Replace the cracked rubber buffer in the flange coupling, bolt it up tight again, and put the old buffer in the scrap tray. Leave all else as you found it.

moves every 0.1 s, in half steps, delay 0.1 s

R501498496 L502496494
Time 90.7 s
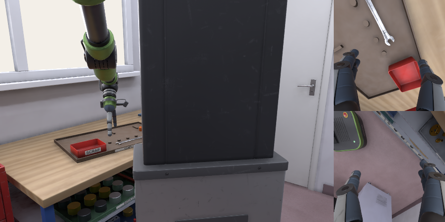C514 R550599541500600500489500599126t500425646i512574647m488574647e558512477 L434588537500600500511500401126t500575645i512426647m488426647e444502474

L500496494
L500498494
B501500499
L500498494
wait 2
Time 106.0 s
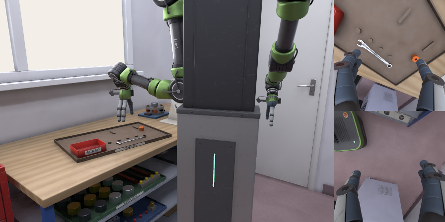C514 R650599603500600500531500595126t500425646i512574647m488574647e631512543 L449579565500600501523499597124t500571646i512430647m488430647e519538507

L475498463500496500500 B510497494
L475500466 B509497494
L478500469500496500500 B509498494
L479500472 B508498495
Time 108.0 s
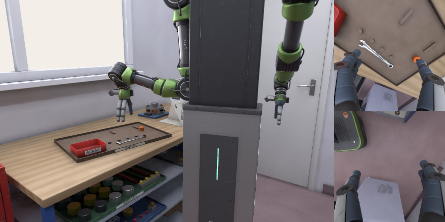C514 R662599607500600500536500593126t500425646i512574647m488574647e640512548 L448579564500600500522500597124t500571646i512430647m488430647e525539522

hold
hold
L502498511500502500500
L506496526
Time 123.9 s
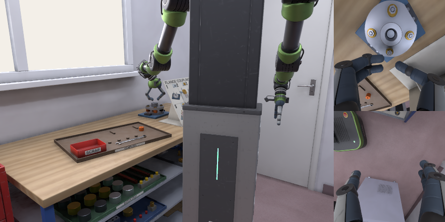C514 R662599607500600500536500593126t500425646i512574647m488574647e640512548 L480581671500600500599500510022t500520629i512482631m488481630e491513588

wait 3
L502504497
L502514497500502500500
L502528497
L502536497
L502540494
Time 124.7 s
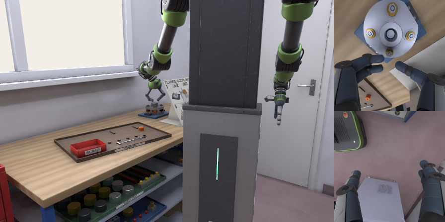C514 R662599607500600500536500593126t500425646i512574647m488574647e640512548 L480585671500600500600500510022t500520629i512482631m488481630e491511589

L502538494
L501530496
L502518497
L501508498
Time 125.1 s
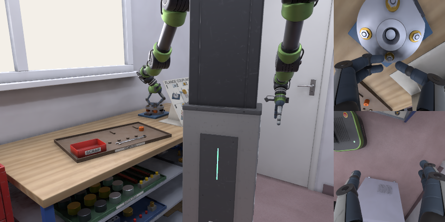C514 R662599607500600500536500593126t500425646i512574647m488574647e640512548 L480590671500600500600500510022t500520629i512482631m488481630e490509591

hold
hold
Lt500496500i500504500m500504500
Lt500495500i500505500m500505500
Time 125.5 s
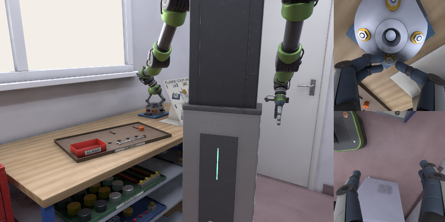C514 R662599607500600500536500593126t500425646i512574647m488574647e640512548 L481591671500600500600500510020t500520629i512482631m488482630e490509591

Lt500495500i500505500m500505500
Lt500495500i500505500m500505500
Lt500495500i500505500m500505500
Lt500495500i500505500m500505500
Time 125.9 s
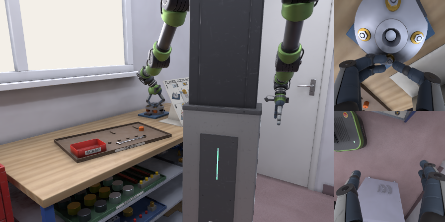C514 R662599607500600500536500593126t500425646i512574647m488574647e640512548 L480591671500600500600500510008t500513629i512488631m488488631e490509591

Lt500495500i500502500m500505500
Lt500501500i500500499m500505500
Lt500501500m500505500
Lt500496498i500504498m500502499
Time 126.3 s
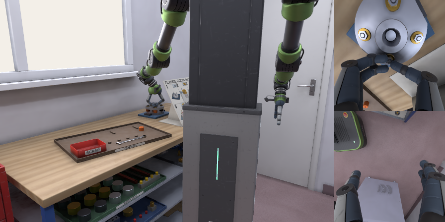C514 R662599607500600500536500593126t500425646i512574647m488574647e640512548 L481591671500600500600500510003t500511629i512488631m488494631e490509591

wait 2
Li500505498
Lt500496498i500506497m500500499
L501498496500498500500m500501499
L502498494500488500500t500495497i500507497
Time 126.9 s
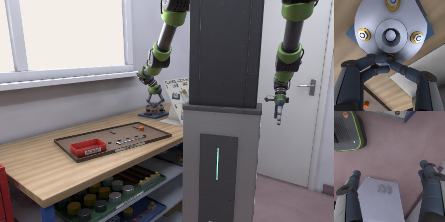C514 R662599607500600500536500593126t500425646i512574647m488574647e640512548 L481591671500600500600500510001t500509629i512488631m488495629e490509591

L503498495500478500500
L503498495500468500500
L503498495500466500500t500494496i500508496m500502499
L503498495500464500500
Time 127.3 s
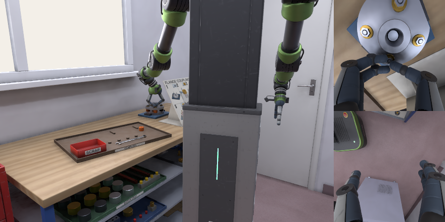C514 R662599607500600500536500593126t500425646i512574647m488574647e640512548 L481591671500600500596500527000t500509629i512488632m488496628e491513587

L502498497500464500500t500493496i500509496m500502499
L502498497500464500500
L502498497500464500500t500492495i500510495m500502499
L502498497502464501500
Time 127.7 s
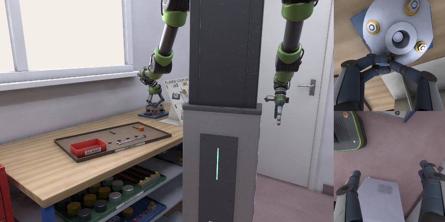C514 R662599607500600500536500593126t500425646i512574647m488574647e640512548 L481591671500600499589500547000t500509629i512488632m488497628e493517583

L502498497502464501500t500490494i500511494m500502499
L502498497502464501500
L502498497500466500500t500492495i500509495
L502498497500476500500t500497499i500503499m500500499
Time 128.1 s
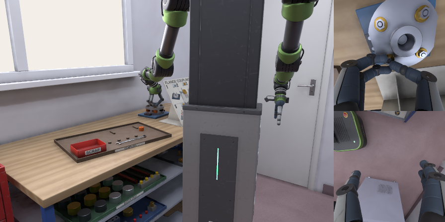C514 R662599607500600500536500593126t500425646i512574647m488574647e640512548 L481591671500600500579500562000t500509629i512488632m488498627e495521579

Lt500501500i500499500m500499500
Lt500503500i500498500m500497500
Lt500504500i500496500m500496501
Lt500505500i500495500m500495500
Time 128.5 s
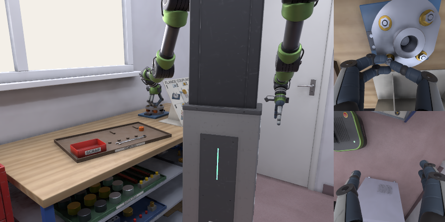C514 R662599607500600500536500593126t500425646i512574647m488574647e640512548 L481591671500600500575500566003t500511629i512487632m488496627e495521578

Lt500509501i500493500m500487502
Li500496499m500488502
Lm500490502
Lt500502500
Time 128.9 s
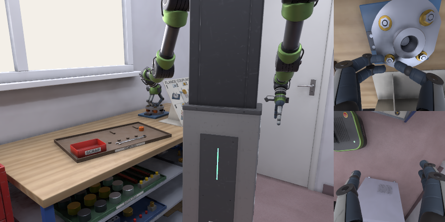C514 R662599607500600500536500593126t500425646i512574647m488574647e640512548 L481591671500600500575500566020t500520630i512481631m488484630e495521578

Lm500497501
hold
hold
L502488497
L501476496
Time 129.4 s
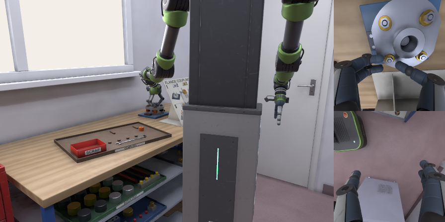C514 R662599607500600500536500593126t500425646i512574647m488574647e640512548 L481591671500600500575500566022t500520630i512481631m488481630e495521578

L501464496500506500500
L498458496500514500500
L495462497499524502500
L492472497498534503500
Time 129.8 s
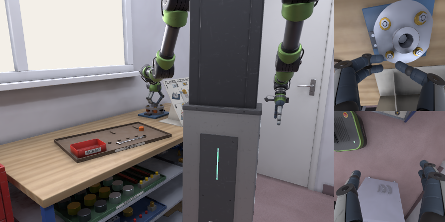C514 R662599607500600500536500593126t500425646i512574647m488574647e640512548 L481585671500600500579500561022t500520630i512481631m488481630e495521578

L492482497497540505500
L491488496497544505500
L491490496497546505500
L490492493498548503500
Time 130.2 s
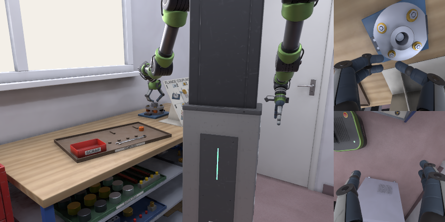C514 R662599607500600500536500593126t500425646i512574647m488574647e640512548 L479583671496600499592504540022t500520630i512481631m488481630e493517583

L490492493498548503500
L490492493498546506500
L490492493498546506500
L491492496498546506500
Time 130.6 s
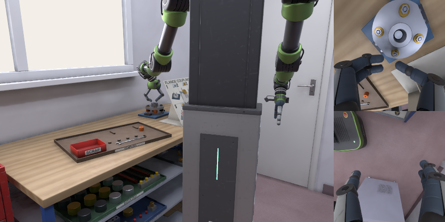C514 R662599607500600500536500593126t500425646i512574647m488574647e640512548 L477582670493600499599507513022t500520630i512481631m488481630e492513587

L489494495498546506500
L489494495499546504500
L490496493501546506500
L489494495501546506500
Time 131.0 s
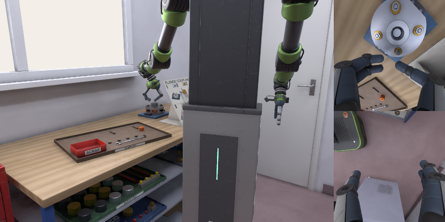C514 R662599607500600500536500593126t500425646i512574647m488574647e640512548 L475582670490599501598510486022t500520630i512481631m488481630e491510590

L489496495501546506500
L489496495501546506500
L490498498501546506500
L490498498503546507500
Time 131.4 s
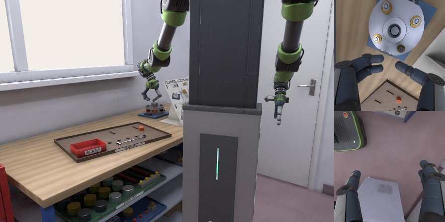C514 R662599607500600500536500593126t500425646i512574647m488574647e640512548 L473582670488599505591513460022t500520630i512481631m488481630e490507593

L490500498503546507500
L490500498503546507500
L490500498504546505500
L490500498502546504500
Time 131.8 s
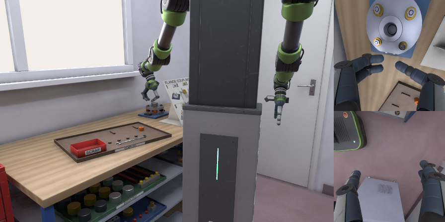C514 R662599607500600500536500593126t500425646i512574647m488574647e640512548 L471582670486599510576517437022t500520630i512481631m488481630e491505595

L491500499503546502500
L493500500503546502500
L494500498503546502500
L495500497503548502500
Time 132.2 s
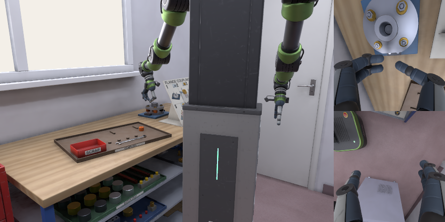C514 R662599607500600500536500593126t500425646i512574647m488574647e640512548 L469583671489598516553520417022t500520630i512481631m488481630e491504596

L498498496502548501500
L498498496502546501500
L501498496499546502500
L502498494499546502500
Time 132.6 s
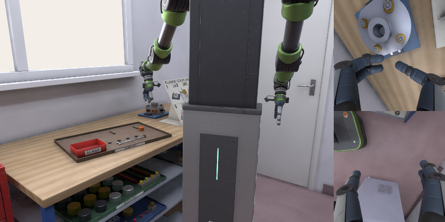C514 R662599607500600500536500593126t500425646i512574647m488574647e640512548 L468583671493598519531520407022t500520630i512481631m488481630e491504596

L504496491499546502500
L506494487499546502500
L509494487497546500500
L510492485497546500500
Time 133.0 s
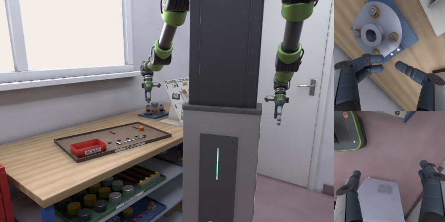C514 R662599607500600500536500593126t500425646i512574647m488574647e640512548 L470583670499598519501519402022t500520630i512481631m488481630e493506594

L513490485497546500500
L514490480496546502500
L518490478493546503500
L518490478493546503500
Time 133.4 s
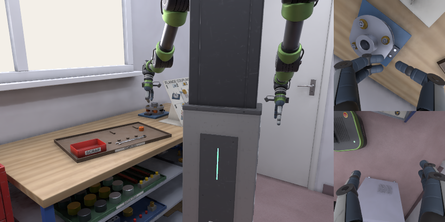C514 R662599607500600500536500593126t500425646i512574647m488574647e640512548 L471582668503599517478517404022t500520630i512481631m488481630e495510592

L518490478493544503500
L517490480495542504500
L514490480495534504500
L510492485498524503500
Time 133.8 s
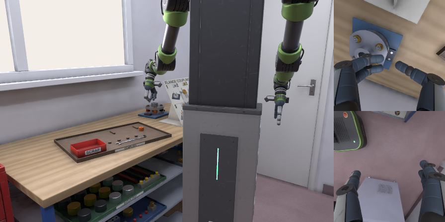C514 R662599607500600500536500593126t500425646i512574647m488574647e640512548 L474580664505599512455513412022t500520630i512481631m488481630e499514588

hold
L503496495500506500500
L502498497500502500500
hold
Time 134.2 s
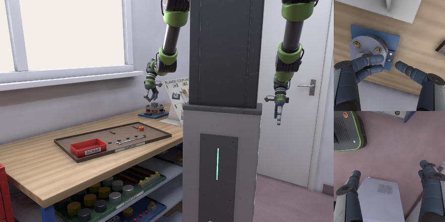C514 R662599607500600500536500593126t500425646i512574647m488574647e640512548 L475580664505599512449512415022t500520630i512481631m488481630e499515587

hold
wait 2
B503499500
B511497500
B523493500
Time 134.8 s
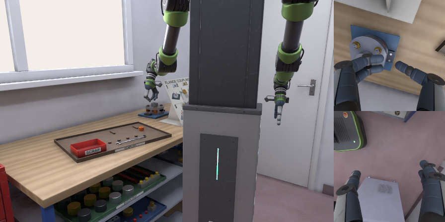C514 R663598608500600500536500593126t500425646i512574647m488574647e641512549 L475580664505599512449512415022t500520630i512481631m488481630e500515589

B534489500
L508500506 B540487499
B542487499
B539488499
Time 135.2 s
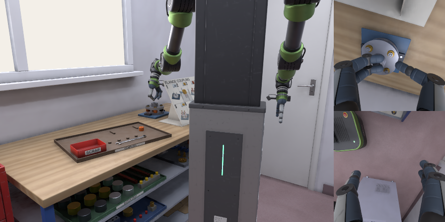C514 R672599619500600500536500593126t500425646i512574647m488574647e651511562 L485580676505599512449512415022t500520630i512481631m488481630e511514602

B532490500
B521494500
hold
hold
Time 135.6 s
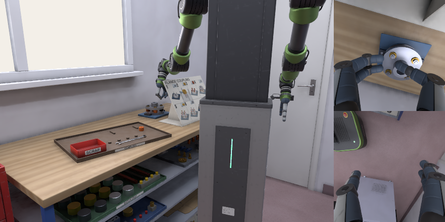C514 R680599630500600499536501593126t500425646i512574647m488574647e657513569 L493580686504599511449512415022t500520630i512481631m488481630e517516609

hold
hold
hold
hold
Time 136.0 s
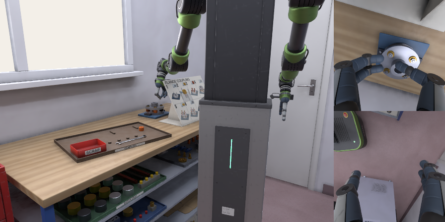C514 R679598628500600500536500593126t500425646i512574647m488574647e657512569 L491580684505599512449513415022t500520630i512481631m488481630e516515609

hold
hold
hold
hold
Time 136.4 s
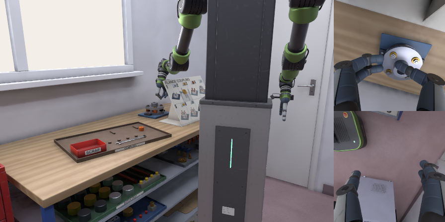C514 R680599629500600499536501593126t500425646i512574647m488574647e657512569 L492580686505599511449512415022t500520630i512481631m488481630e517515609

hold
hold
hold
L502506497499500502500
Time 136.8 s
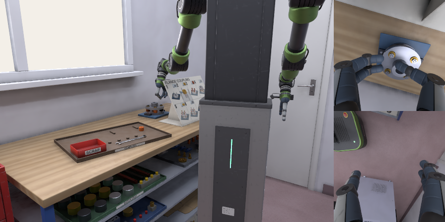C514 R679599629500600500536500593126t500425646i512574647m488574647e657512569 L492580685505599512449512415022t500520630i512481631m488481630e516515609

R501498496 L499514494496502502500
L499528492493504503500
L496538492492504504500
L497542493
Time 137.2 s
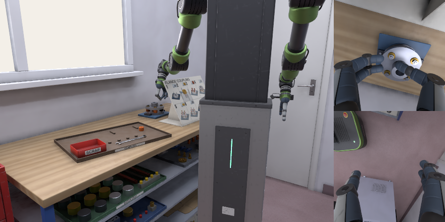C514 R679599629500600500536500593126t500425646i512574647m488574647e657512569 L492583685504600509448510415022t500520630i512481631m488481630e516513611

L499540494495502504500
L501530496
L501520496
hold
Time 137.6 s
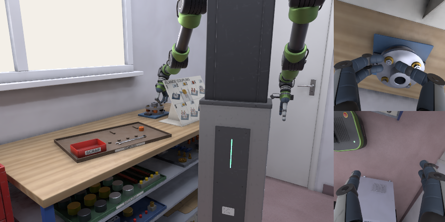C514 R679599629500600500536500593126t500425646i512574647m488574647e657512569 L491590684502600506447506415022t500520630i512481631m488481630e516510614

hold
hold
Lt500496500i500504500m500504500
Lt500495500i500505500m500505500
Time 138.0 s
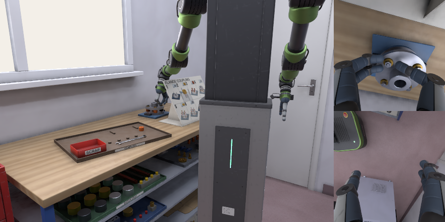C514 R679599629500600500536500593126t500425646i512574647m488574647e657512569 L491591684502600506447506415021t500520630i512482631m488482630e516510614

Lt500495500i500505500m500505500
Lt500495500i500505500m500505500
Lt500495500i500505500m500505500
Lt500495500i500505500m500501500
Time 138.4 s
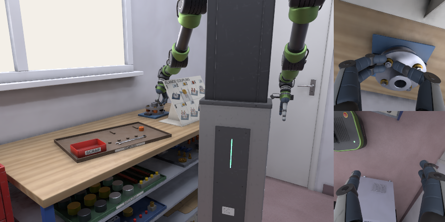C514 R679599629500600500536500593126t500425646i512574647m488574647e657512569 L491591684502600506447506415007t500512630i512489631m488487631e516510614

Lt500495500i500505500m500499500
Lt500495500i500505500
Lt500499500i500503500m500501500
Lt500497497i500502498m500504498
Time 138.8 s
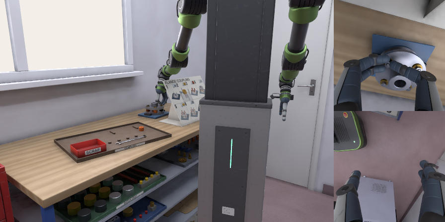C514 R679599629500600500536500593126t500425646i512574647m488574647e657512569 L491591684502600506447506415002t500508630i512493631m488485631e516510614

Lm500505498
Lt500496498i500502499m500506498
hold
Lt500496498i500502499m500506497
L501498496500498500500t500495498m500507497
L502498497502488501500t500495497i500502499m500508496
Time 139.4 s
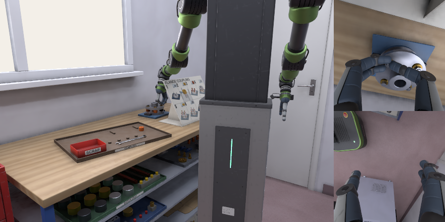C514 R679599629500600500536500593126t500425646i512574647m488574647e657512569 L491591684502600506447506415000t500507629i512496629m488486632e516510614

L501498498503476500500t500494497
L501498498503466500500t500494496i500502499m500509496
L501498498503462500500t500493496i500502499
L501498498503460500500m500510495
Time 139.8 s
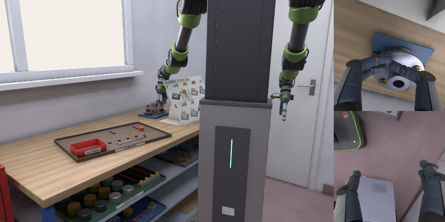C514 R679599628500600500536500593126t500425646i512574647m488574647e657512569 L491591684501600507459507409000t500507629i512497629m488486632e515509615

L501498498503460500500t500492495i500502499
L501498498504460498500i500503498m500511494
L501498498503464500500t500494496i500502499m500508496
L501498498503474500500t500498499i500501500m500503499
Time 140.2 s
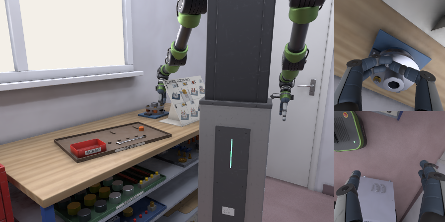C514 R679599629500600500536500593126t500425646i512574647m488574647e657512569 L492591685500600509481509402000t500507628i512498628m488486632e514507616

Lt500501500i500499500m500499500
Lt500503500i500497500m500497500
Lt500504500i500496500m500496500
Lt500505500i500495500m500495500
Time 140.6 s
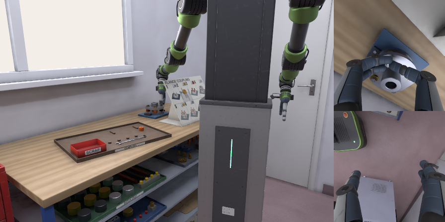C514 R679599629500600500536500593126t500425646i512574647m488574647e657512569 L492591685499600510489509401001t500509628i512496628m488485632e513507616

L501498496t500512501i500487501m500493499
Lt500509501i500488502m500497499
Lm500500499
Li500495501
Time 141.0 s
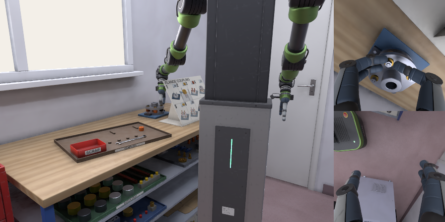C514 R679599629500600500536500593126t500425646i512574647m488574647e657512569 L491591685499600510489509401020t500519629i512484630m488479631e513507616

hold
hold
L501486496
L500476497500502500500
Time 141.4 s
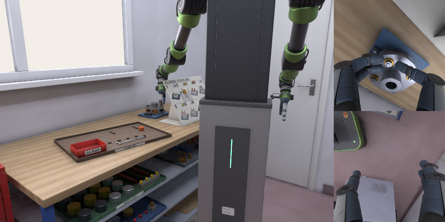C514 R679599629500600500536500593126t500425646i512574647m488574647e657512569 L491591685499600510489509401022t500520629i512481630m488481631e513507616

L498462499500508500500
L497454500499516502500
L492456504499526502500
L490464508498536503500
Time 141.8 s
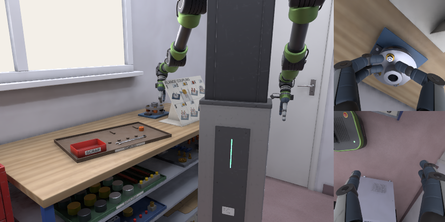C514 R679599629500600500536500593126t500425646i512574647m488574647e657512569 L491585686499600509482509402022t500520629i512481630m488481631e514509615

L486474510498542503500
L485480511498546503500
L483482510498548503500
L483484510498548503500
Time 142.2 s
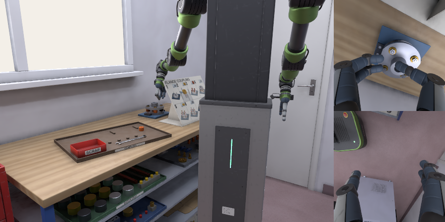C514 R679599629500600500536500593126t500425646i512574647m488574647e657512569 L488581688500600508454507412022t500520629i512481630m488481631e514508616

L483486510498548503500
L483490510500548503500
L483492510500548503500
L483496510500546503500
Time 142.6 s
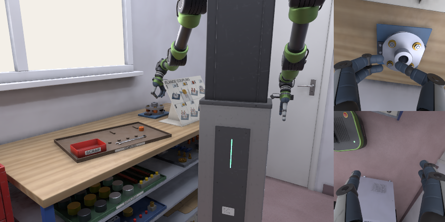C514 R679599629500600500536500593126t500425646i512574647m488574647e657512569 L485580690501600507433506426022t500520629i512481630m488481631e515508615

L483496510500546503500
L483498510500548503500
L482498509502548504500
L482500509502548504500
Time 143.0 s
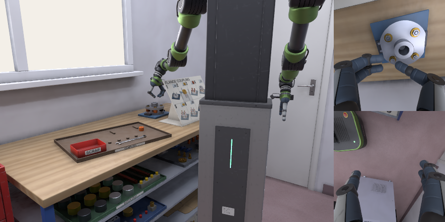C514 R679599629500600500536500593126t500425646i512574647m488574647e657512569 L482579693502600507415505447022t500520629i512481630m488481631e515509614

L483500510502546504500
L483500510503546502500
L483500510502546501500
L485500507502544501500
